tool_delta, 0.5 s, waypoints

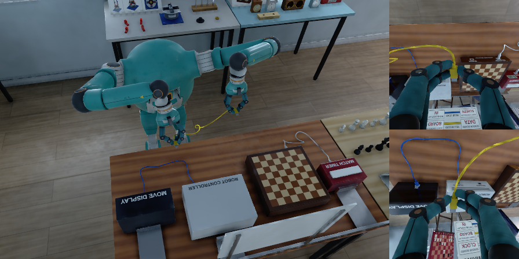R -58 906 665, 23 93 -28, 92 -11 38, 7, tips 0 -13 145, 12 9 146, -12 12 147. L 205 904 843, 8 98 -18, 99 -5 16, 7, tips 0 13 145, 12 -11 145, -12 -13 146. Base. Camera 1178, 2 78 62, 100 -2 0

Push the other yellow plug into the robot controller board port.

R500500500500500500493t500519491i500486494m500484493 L500500500500500500493t500482492i500513494m500515494 B515579501
